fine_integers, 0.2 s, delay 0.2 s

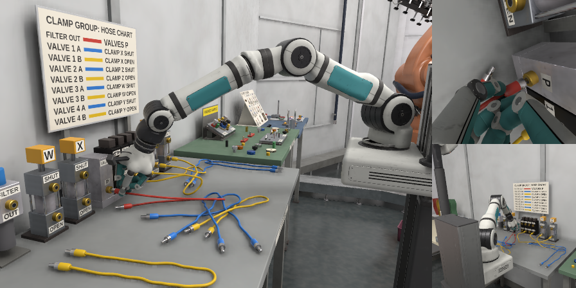R 738 426 55, 47 6 -88, 40 -90 15, 16, tips 0 -10 147, -20 7 93, 16 21 146, -9 7 147, 12 4 124. Base. Camera 123 1132 393, 40 -89 -22, -91 -42 1
73846,42618,5480,29258,6786,7507,1564,0,-973,14663,-1989,677,9309,1574,2135,14641,-875,700,14696,1240,382,12433,0,0,0

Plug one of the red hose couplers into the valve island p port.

74873,42673,5535,29229,6759,7668,1250,0,1251,13242,-2001,673,9393,1581,2133,14636,275,321,14278,1269,359,12398,1,-1,-1
